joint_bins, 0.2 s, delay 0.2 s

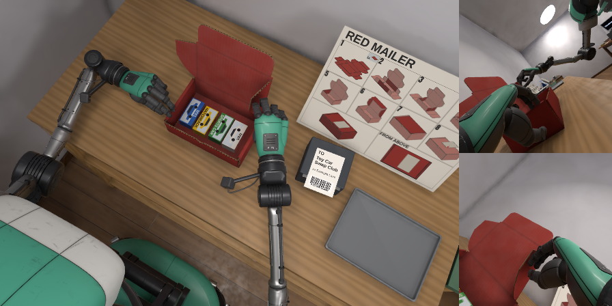R joints 31 34 -23 111 40 -18 1, 626 -92 165, 70 44 -56, 47 30 83, 5, tips 15 38 124, 24 56 125, 7 60 127, -10 40 66, -22 39 60. L joints 42 19 1 68 102 -97 -82, 543 151 63, 2 -74 -67, 0 67 -74, 44, tips 15 -18 124, 24 -77 126, 6 -77 125, -10 -40 66, -22 -39 59. Torso joints 182. Base. Camera 234 -216 960, 30 16 -94, 49 -87 2

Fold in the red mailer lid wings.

163 167 82 130 191 148 100 109 128 120 128 128 135 128 129 135 127 128 128 128 128 128 128 127 129 130 138 130 128 138 76 128 128 128 128 128 128 128 128 128 128 128 128 128 128 128 128 128 128 128
